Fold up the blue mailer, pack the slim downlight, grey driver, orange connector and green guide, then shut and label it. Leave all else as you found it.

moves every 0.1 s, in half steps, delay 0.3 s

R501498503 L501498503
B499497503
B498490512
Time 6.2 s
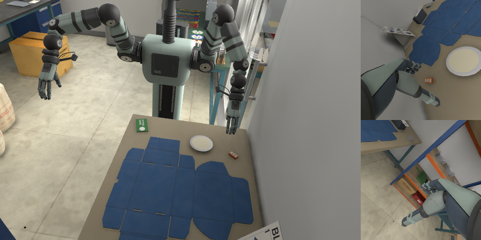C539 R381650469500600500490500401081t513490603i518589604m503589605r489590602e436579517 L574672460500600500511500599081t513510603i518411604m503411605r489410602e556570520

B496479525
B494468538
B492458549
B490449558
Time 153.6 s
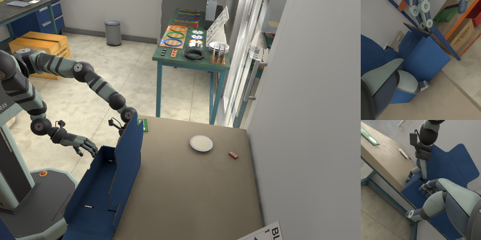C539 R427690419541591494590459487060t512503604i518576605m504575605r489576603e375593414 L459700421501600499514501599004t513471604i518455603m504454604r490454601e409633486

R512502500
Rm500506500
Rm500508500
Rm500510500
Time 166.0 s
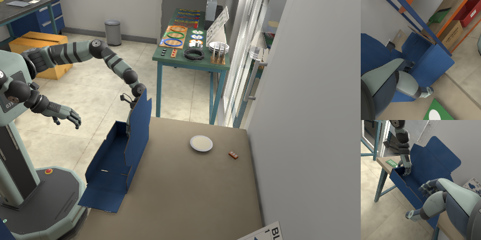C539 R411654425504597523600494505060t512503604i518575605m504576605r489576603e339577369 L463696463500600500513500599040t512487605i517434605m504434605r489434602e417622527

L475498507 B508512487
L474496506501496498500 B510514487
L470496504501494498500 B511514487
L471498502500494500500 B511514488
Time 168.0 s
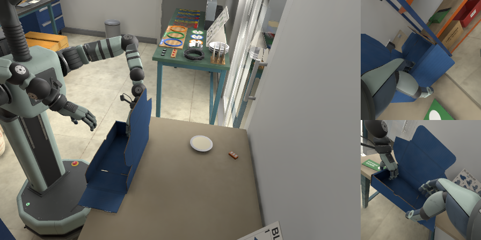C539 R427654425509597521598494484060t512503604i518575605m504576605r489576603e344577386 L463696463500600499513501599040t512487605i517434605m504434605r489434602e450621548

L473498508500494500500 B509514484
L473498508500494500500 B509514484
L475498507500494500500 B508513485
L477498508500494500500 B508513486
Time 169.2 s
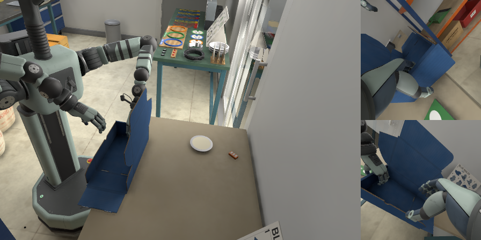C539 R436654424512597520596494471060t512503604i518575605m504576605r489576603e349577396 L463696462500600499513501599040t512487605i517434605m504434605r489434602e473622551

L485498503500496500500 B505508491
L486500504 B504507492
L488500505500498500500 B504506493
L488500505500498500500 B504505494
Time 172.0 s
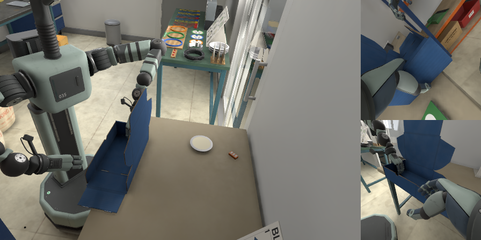C539 R417679399494572569600499509051t512508604i518570605m504571605r489571602e331616376 L463700462500600498516502599019t513477605i517445604m503446604r490450602e486624548

hold
L501518507
R501498503
hold
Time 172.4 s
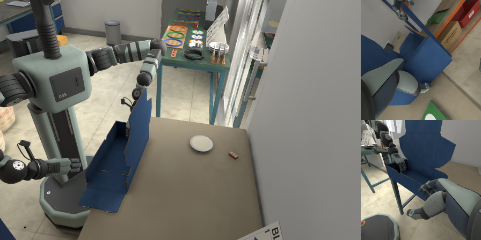C539 R415680398493571570599499511051t512508604i518570605m504571605r489571602e332616376 L463700462500600498516502599018t513477605i517445604m503446604r490450602e486624548

R501522503
R500564500
R508584498
R520574497
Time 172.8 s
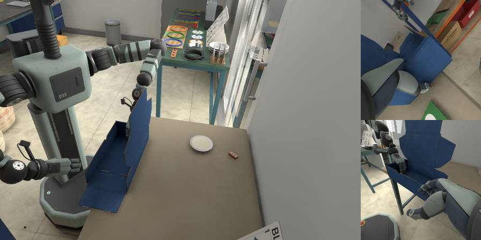C539 R416680398493571570599499511051t512508604i518570605m504571605r489571602e332617376 L463700462500600498516502599018t513477605i517445604m503447604r490450602e486624548

R536548497
R548518497
R555502501
R558498508
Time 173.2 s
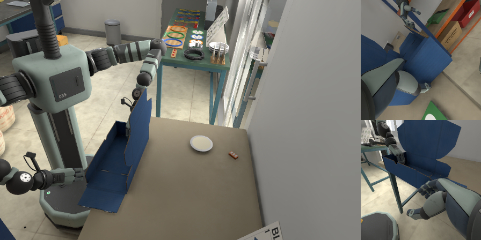C539 R418695397492571570599499511051t512508604i518570605m504571605r489571602e342622373 L463700462500600498516502599018t513477605i517445604m503447604r490450602e486624548

R555498517
R550496529
R544494541
R537490549i500502500
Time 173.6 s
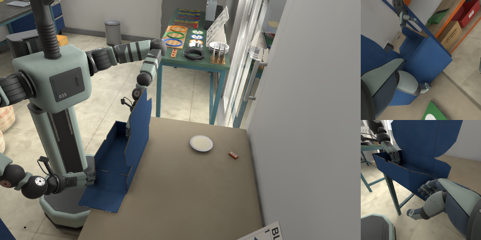C539 R429697398492571570599499511051t512508604i518570605m504570606r489571602e352623372 L463700462500600498516502599018t513477605i517445604m503447604r490450602e486624548

R525486553i500504500e517496503
R516482557e508494502
R505480556i500503501
R495480553
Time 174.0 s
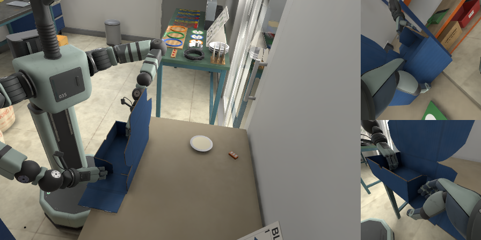C539 R438695406493571570599499511050t512508604i518568605m504571605r489571602e358622373 L463700462500600498516502599018t513477605i517445604m503447604r490450602e486624548

R491482543500502500500t500504500i500495500m500496500r500497500
R490488529500508500500t500507500i500502500m500493500r500493500
R492492518500514500500t500510500m500490500r500490500
R492496514500516500500t500511500m500489500r500489500
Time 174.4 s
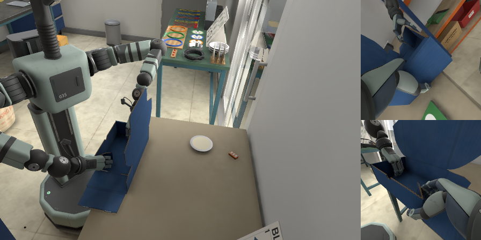C539 R439691417493571570599499511052t512508604i517573606m504571605r489571602e358620373 L463700462500600498516502599018t513477605i517445604m503447604r490450602e486624548

R494496510500512500500t500511500m500500499r500489500
R497498505500506500500t500510500i500502499m500503499r500492500
Rt500502499i500500499m500497499r500504500
Rt501512496i500490500m500490499r500506499
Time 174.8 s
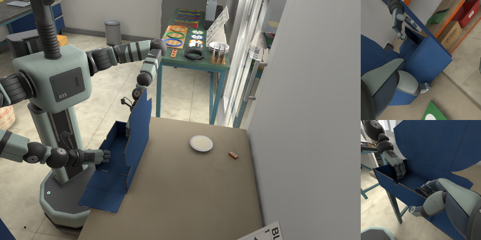C539 R437690421499571570600499502037t512519605i517574606m504561606r489560603e354619373 L463700462500600498516502599018t513477605i517445604m503447604r490450602e486624548

Rt503526488i500480499m500485497r500504499
Rt505534481i500475496m500484495r500499499
Rt503523487i500484497m500489496r501494499
Rt504523487i500487496m501484495
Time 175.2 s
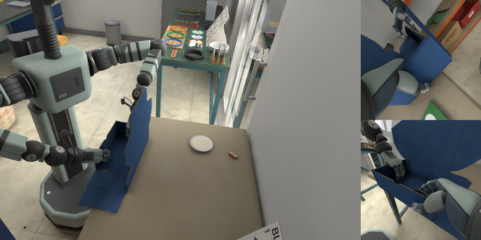C539 R437690421501571570600499500022t513530602i517569605m504558605r489561602e353619373 L463700462500600498516502599018t513477605i517445604m503447604r490450602e486624548

Rr500495499
Rt504524485i500487496m501484494r500496499
R500496500t501513493i500494498m500492497r500499500
R498492496t499500499i500501500m499500499r500502501
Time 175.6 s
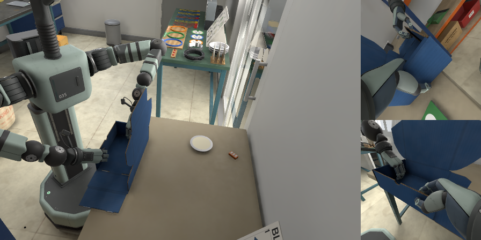C539 R437690421501571570600499500005t514538600i517557604m504554605r490556601e353619373 L463700462500600498516502599018t513477605i517445604m503447604r490450602e486624548

R498478492m499501499r500504501
R500458488t500500499i500501500m500501499
R497444489t500502499i500499500m500499499r500501500
R491440488m500499500
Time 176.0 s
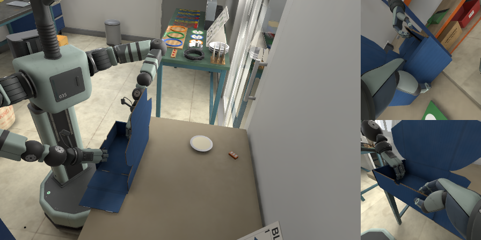C539 R437689421501571570600499500007t514537601i518558604m504554606r490554601e353619373 L463700462500600498516502599018t513477605i517445604m503447604r490450602e486624548

R493450471502502501500t500498500i500503500m500502500r500503500
R504468440502508501500t500488503i500508501m500507501r500507500
R519486414500512500500t499480504i500512501m500511500r500511500
R529504404499514502500t499478504i500513501m500512500r500512500
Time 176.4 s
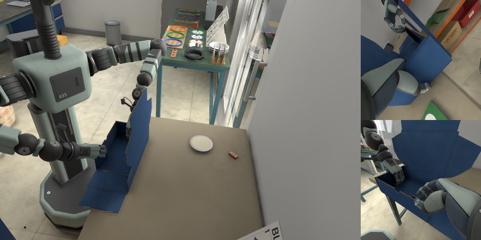C539 R436678418501571570600499500006t513538600i518557604m503555605r490557601e346614374 L463700462500600498516502599018t513477605i517445604m503447604r490450602e486624548

R538514397499516502500t499480502i500513500m500512500r500512500
R540516396500516500500t500486501i500508500
R530512418500514500500i500503500r500503500
R514506460i500499500
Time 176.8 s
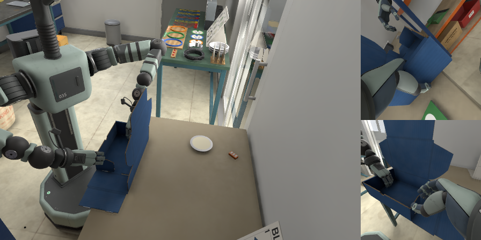C539 R439675402506571570600500492035t513520604i518569605m503565605r490567602e346614374 L463700462500600498516502599018t513477605i517445604m503447604r490450602e486624548

Rt500498500i500498500
R501498503i500497500
hold
R516512493504508498500i500498500
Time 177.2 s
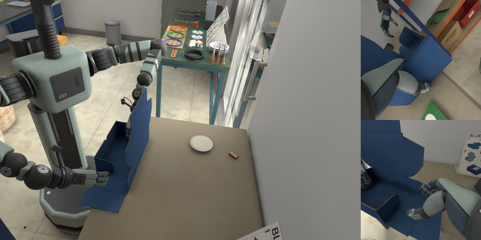C539 R445678386512570570599500484056t513506605i518576605m503573605r490574602e351617373 L463700462500600498516502599018t513477605i517445604m503447604r490450602e486624548

R540532479512520495500
R557548468517530494500
R564554465520534493500
R565552466521534491500
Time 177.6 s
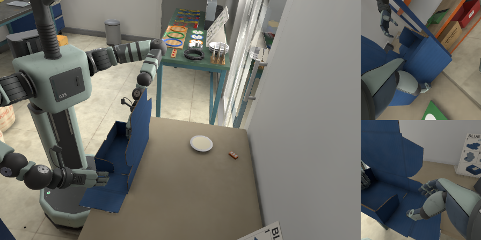C539 R446678385514570570598499481056t512506605i518574605m503573605r490574602e352618373 L463700462500600498516502599018t513477605i517445604m503447604r490450602e486624548

R571548469520532493500
R579538474515524495500
R597526479
R604518495501504498500
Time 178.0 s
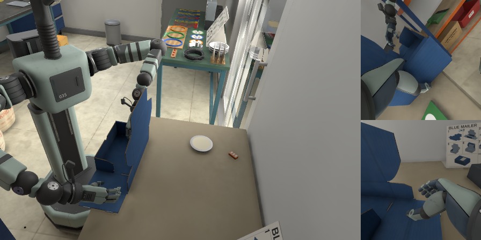C539 R461690377535557574591499458055t512506605i518573605m503573605r490574602e363633372 L463700462500600498516502599018t513477605i517445604m503447604r490450602e486624548

R600514518
R565508539
R515502555
R473500551e464482482
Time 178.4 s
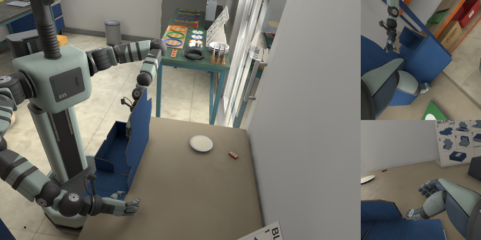C539 R479695374541553574587500451055t512506605i518573605m503573605r490574602e377641376 L463700462500600498516502599018t513477605i517445604m503447604r490450602e486624548

R450500536
R444498526
R446500527500496500500
R454498536500492500500
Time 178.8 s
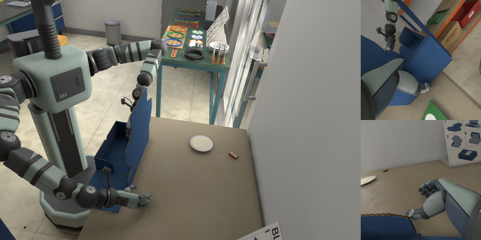C539 R485696383542553574587500451055t512506605i518573605m503573605r490574602e380641377 L463700462500600498516502599018t513477605i517445604m503447604r490450602e486624548

R463500545500490500500
R475498557500488500500
R485496563500486500500t501497500
R498490564500486500500
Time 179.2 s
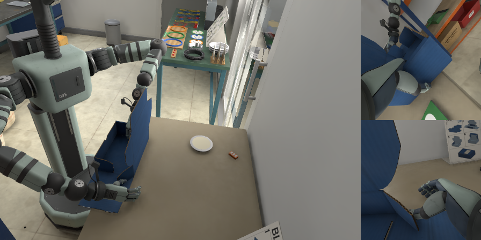C539 R474696389541553574588499452054t512507605i518573605m503573605r490574602e371638373 L463700462500600498516502599018t513477605i517445604m503447604r490450602e486624548

R511486561500488500500
R519486552500490500500t501503500i500497500m500497500r500496500
R523486541500492500500t501507500i500494500m500493500r500493500
R521490528500494500500t501511500i500491500m500490500r500490500
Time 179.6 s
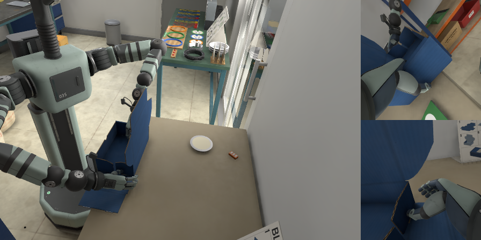C539 R470695401534553578592499460055t512506605i518573605m503573605r490574602e370635373 L463700462500600498516502599018t513477605i517445604m503447604r490450602e486624548

R515492518t501499500i500489500m500489500r500489500
R508496509t501496500i500489500m500489500r500489500
Ri500489500m500489500r500489500
Rt501501500i500494500m500495500r500494500
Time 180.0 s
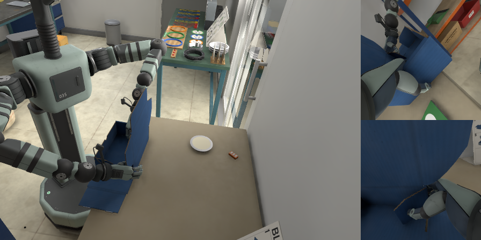C539 R474692411529553580594499467042t512512605i518566605m503565605r490566602e376634375 L463700462500600498516502599018t513477605i517445604m503447604r490450602e486624548

Rt501509499i500499499m500502499
hold
Rt501511499i500498499m500499499r500497500
Rm500497500r500496500
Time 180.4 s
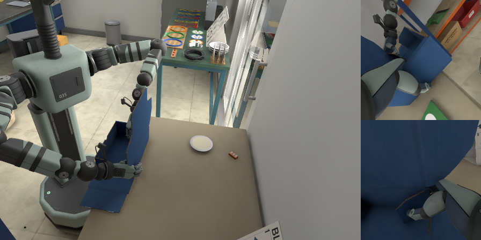C539 R475692411529553580594499466035t512507605i518555606m503554605r490555602e376634375 L463700462500600498516502599018t513477605i517445604m503447604r490450602e486624548

Ri500497500
Rt501507499i500496499m500497500r500499500
Rt501508499i500496499m500497500r500499500
R498498495t500505499i500499500m500499500r500501500
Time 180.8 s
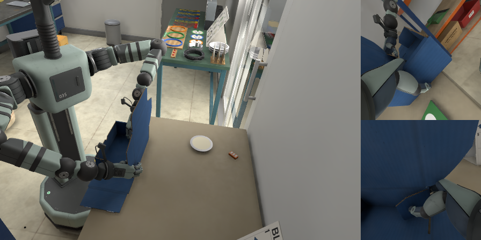C539 R475692411529553580594499466026t513516604i518554604m503555604r490553602e376634375 L463700462500600498516502599018t513477605i517445604m503447604r490450602e486624548

R494498483t500496501i500509502m500508501r500507500
R488498464t500487501i500519502m500517501r500517500
R481498448t500485501i500521501m500518501
R478498434t500488500m500513500r500512500
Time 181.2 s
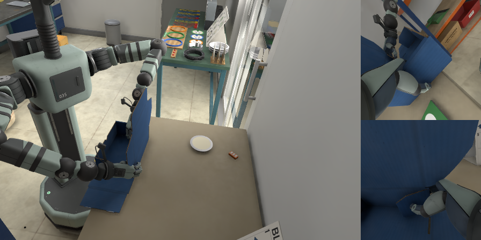C539 R475692411529553580594499467018t513521603i518550604m503552604r490553602e376634375 L463700462500600498516502599018t513477605i517445604m503447604r490450602e486624548

R474494421r500507499
R471492414t500503500i500497500m500498500r500499500
R464488417496500500500t500501500i500499500m500499500r500501500
R460488436485498498500t500498500i500503500m500503500r500504500e465492492
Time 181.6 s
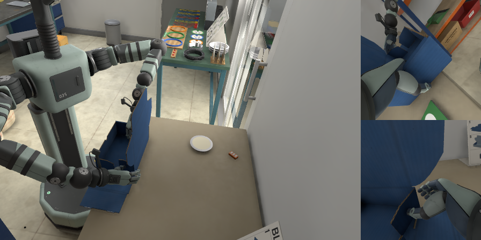C539 R472691401529553580594499466052t513507605i518571606m503571606r490570603e372634374 L463700462500600498516502599018t513477605i517445604m503447604r490450602e486624548

R460488461473496494500t500492500i500509500m500508500r500509500e463482493
R460492482465496492500t500490500i500511500m500511500r500511500e461470496
R459492491462496490500t500489500i500511500m500511500r500510500
R456494496461496492500t500489498i500510498m500511499r500510500
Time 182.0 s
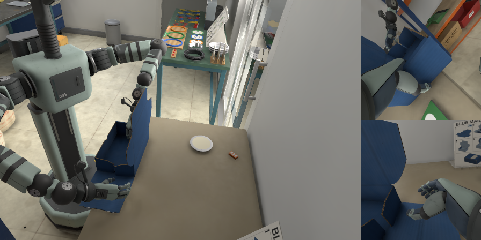C539 R465689384529557577594497467053t513506604i518572606m503572606r489573602e365633372 L463700462500600498516502599018t513477605i517445604m503447604r490450602e486624548

R455494495461496492500r500507500
R453494494461494492500t500496499
R452494496461494492500
R454494497463496493500
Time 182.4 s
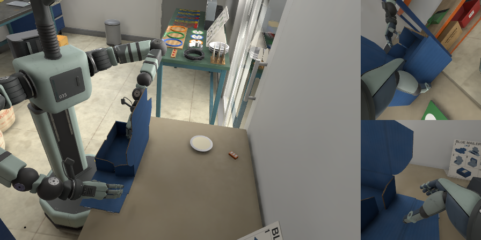C539 R456688381531573561594483472081t513493604i518586605m503585606r489586603e356626372 L463700462500600498516502599018t513477605i517445604m503447604r490450602e486624548

R454494497464496491500
R455496495462494490500
R454496497461494492500
R455500498463496493500
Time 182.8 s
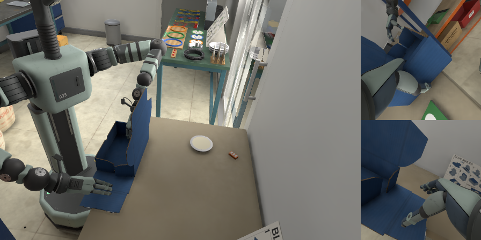C539 R446688379534585540594471482081t513489603i518586605m503589605r489590603e345621373 L463700462500600498516502599018t513477605i517445604m503447604r490450602e486624548

R457504499463496493500
R454512499468496487500
R446524502478498478500
R442540501489498471500
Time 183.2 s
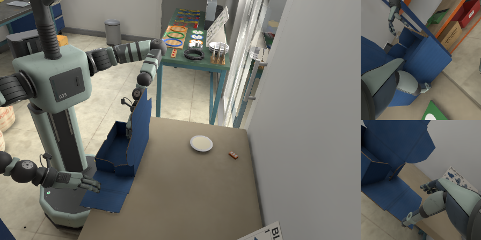C539 R436687377539590517592461494081t513489603i518586605m503589605r489590603e333621374 L463700462500600498516502599018t513477605i517445604m503447604r490450602e486624548

R441554503497500464500
R445560503502500464500
R447560504501500466500
R456554505501500470500
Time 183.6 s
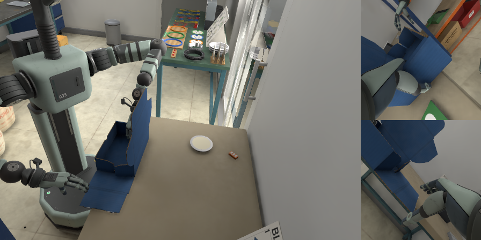C539 R425693377555584502584445504081t513489603i518586605m503589605r489590603e315636379 L463700462500600498516502599018t513477605i517445604m503447604r490450602e486624548

R474532506501500482500
R491510504500500491500
hold
hold
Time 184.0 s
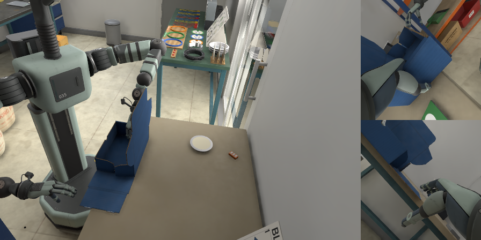C539 R415705378572569503569428503081t513489603i518586605m503589605r489590603e320641377 L463700462500600498516502599018t513477605i517445604m503447604r490450602e486624548

R504524500499500493500
R509548500500498484500
R512562502502496480500
R517552503502498480500
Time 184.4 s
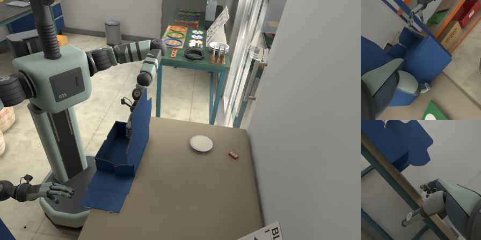C539 R414705378574568503568426503081t513489603i518586605m503589605r489590603e321641377 L463700462500600498516502599018t513477605i517445604m503447604r490450602e486624548

R529540502501500482500
R542524499501500487500e536562514
R551506495500498491500e522538510
R544486495500496496500e505510503
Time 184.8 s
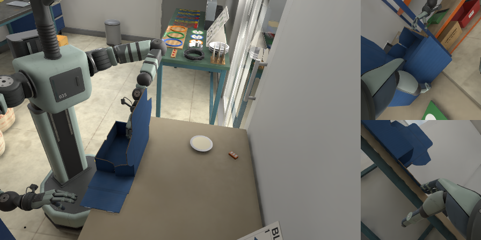C539 R417715378581558504558419503081t513489603i518586605m503589605r489590603e337654374 L463700462500600498516502599018t513477605i517445604m503447604r490450602e486624548

R526458499500490500500e486472492
R509436500498486503500
R503428502498484503500
R505428507500482504500m500501500
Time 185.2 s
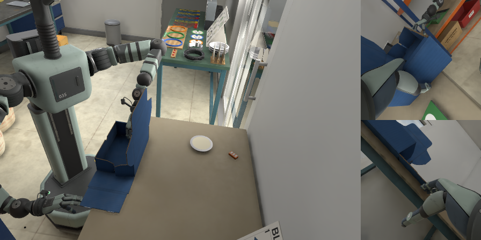C539 R426717377585552506552414504081t513489603i518586605m503589605r489590603e342663376 L463700462500600498516502599018t513477605i517445604m503447604r490450602e486624548

R508424514499476506500m500502500
R512424523498468508500
R517426530497464510500
R520430537496464511500
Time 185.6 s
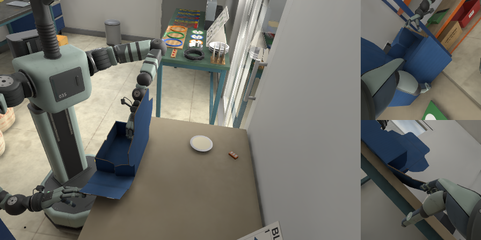C539 R428703378583554515553416510081t513489603i518586605m503588605r489590603e336651373 L463700462500600498516502599018t513477605i517445604m503447604r490450602e486624548

R525440542494466515500i500505498
R527448545490466517500i501506498
R529456546488466516500i501507498
R530462545488466516500
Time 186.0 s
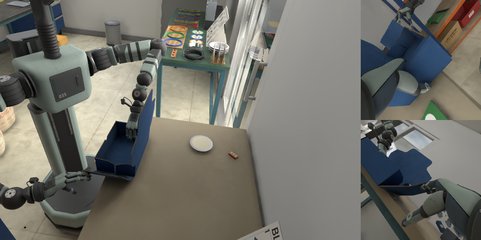C539 R431687385572560535554420527081t513489603i517585606m503590605r489590603e333636372 L463700462500600498516502599018t513477605i517445604m503447604r490450602e486624548

R529472542488466516500i501505498
R529478542487466515500
R529486542483466513500i500502499
R528490539481468512500
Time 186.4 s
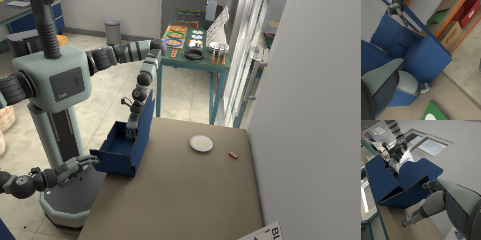C539 R436679393556570544555429544081t513489603i518590604m503590605r489590603e339629372 L463700462500600498516502599018t513477605i517446604m503447604r490450602e486624548

R528492536481468512500i500499500
R528496536481468512500t500503501i500492502m500497500r500497500
R529502537481468512500t500505501i500490502m500495500r500495500
R529508537480468511500t500507501i500490501m500492500r500493500
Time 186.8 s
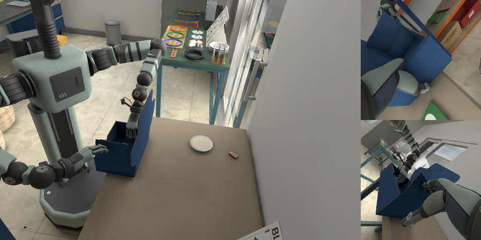C539 R441676401537580547548440564081t513489603i518592603m503590605r489590603e353620372 L463700462500600498516502599018t513477605i517446604m503447604r490450602e486624548

R529514530478472510500t500509500i500493500m500491500r500492500
R525520521479474509500t500506500i500494500m500494500r500491500
R522524510483478506500t500505500i500495500m500495500r500496500
R517524503486484504500m500499500r500496500
